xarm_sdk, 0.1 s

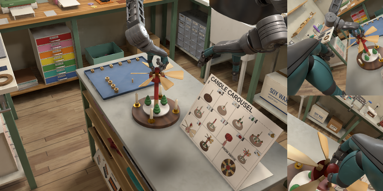R 412 -46 267, 1 -1 -100, -100 8 -1, 19, tips 15 30 124, 23 65 124, 5 64 124, -10 42 58. L 401 344 460, 7 -16 -98, -40 90 -18, 96, tips 15 12 123, 21 -106 124, 4 -106 125, -13 -107 122. Base. Camera 1013 968 956, -38 -72 -58, -88 47 -1
right.set_servo_cartesian([411.9, -45.8, 267.3, -179.6, -0.5, -94.8])
right.set_gripper_position(172)
right.move_thumb(15.1, 30.0, 123.7)
right.move_index(22.8, 64.7, 124.3)
right.move_middle(4.9, 64.0, 124.4)
right.move_ring(-9.8, 41.5, 57.9)
left.set_servo_cartesian([400.6, 344.0, 460.2, -169.8, 0.2, -156.1])
left.set_gripper_position(850)
left.move_thumb(15.1, 12.0, 123.1)
left.move_index(21.1, -105.7, 124.2)
left.move_middle(4.0, -106.2, 125.3)
left.move_ring(-12.5, -106.9, 121.5)
base.move(0.0, 0.0, 0.0)

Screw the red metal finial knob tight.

right.set_servo_cartesian([410.6, -45.1, 266.8, -179.9, 0.1, -121.8])
right.set_gripper_position(43)
right.move_thumb(18.8, 60.4, 110.9)
right.move_index(21.1, 50.2, 119.4)
right.move_middle(5.0, 49.0, 118.1)
right.move_ring(-9.8, 42.0, 57.0)
left.set_servo_cartesian([400.2, 343.8, 460.7, -169.9, 0.2, -156.1])
base.move(-0.2, 0.0, 0.0)
